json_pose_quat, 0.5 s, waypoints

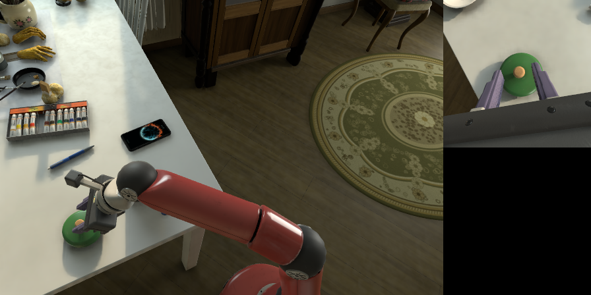R 446 445 76, 25 59 -77, 92 -38 0, 44. Camera 111 359 765, 45 -36 -82, -47 -88 13
{"arm": {"position": [0.446, 0.445, 0.076], "rotation": [0.186, -0.783, -0.523, -0.282], "gripper": 0.044}}

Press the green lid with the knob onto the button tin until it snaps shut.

{"arm": {"position": [0.449, 0.454, 0.046], "rotation": [0.188, -0.782, -0.522, -0.284], "gripper": 0.048}}
